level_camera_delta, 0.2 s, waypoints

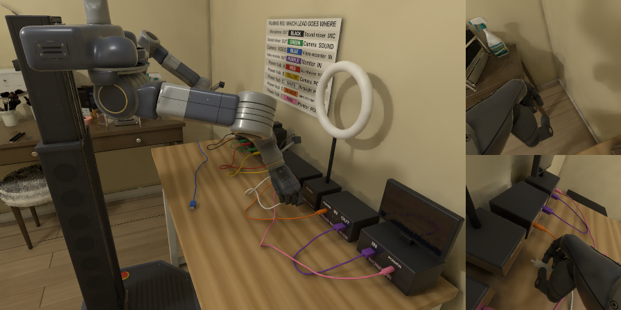R 203 540 781, 23 96 16, 36 7 -93, 2, tips 18 34 106, 19 57 107, 6 45 63, -10 43 56, -22 42 51. L -110 465 1475, 30 95 12, 38 0 -93, 9, tips 17 -30 107, 17 -65 108, 7 -43 74, -10 -40 66, -21 -39 60. Base. Camera 567, 0 43 91, 100 0 0

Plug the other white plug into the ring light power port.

R513500505500498500498t500505499i501496498m500500500r500500500l500500500 L500500500500500500501t500500499i500500500m500500500l500500500 B500500500
